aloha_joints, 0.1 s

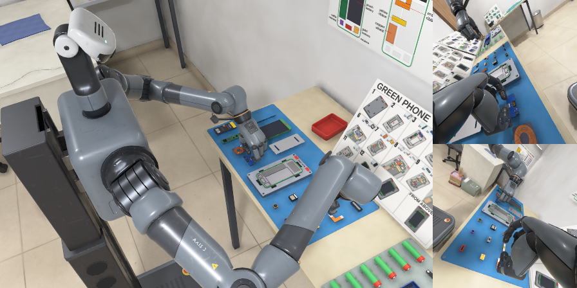R joints 22 63 -14 105 98 -81 -53, 521 -280 110, 0 1 -100, 15 99 1, 9, tips 17 28 107, 25 64 109, 6 44 75, -13 40 67. L joints 27 48 -44 117 67 -62 -22, 476 59 17, 0 0 -100, -21 98 0, 5, tips 17 -31 107, 25 -61 109, 6 -43 75, -13 -40 67. Torso joints 682. Base. Camera 71 -787 981, 23 69 -69, 91 -41 -11
[0.472, 0.830, -0.769, 2.050, 1.162, -1.088, -0.392, 0.05, 0.017, -0.031, 0.107, 0.025, -0.061, 0.109, 0.006, -0.043, 0.075, -0.013, -0.040, 0.067, 0.378, 1.099, -0.240, 1.838, 1.715, -1.418, -0.920, 0.09, 0.017, 0.028, 0.107, 0.025, 0.064, 0.109, 0.006, 0.044, 0.075, -0.013, 0.040, 0.067, 0.682, 0.000, 0.000, 0.000]

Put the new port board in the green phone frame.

[0.465, 0.827, -0.776, 2.041, 1.156, -1.079, -0.401, 0.05, 0.017, -0.031, 0.107, 0.025, -0.061, 0.109, 0.006, -0.043, 0.075, -0.013, -0.040, 0.067, 0.378, 1.098, -0.240, 1.838, 1.715, -1.418, -0.920, 0.09, 0.017, 0.028, 0.107, 0.025, 0.064, 0.109, 0.006, 0.044, 0.075, -0.013, 0.040, 0.067, 0.682, 0.000, 0.000, 0.000]
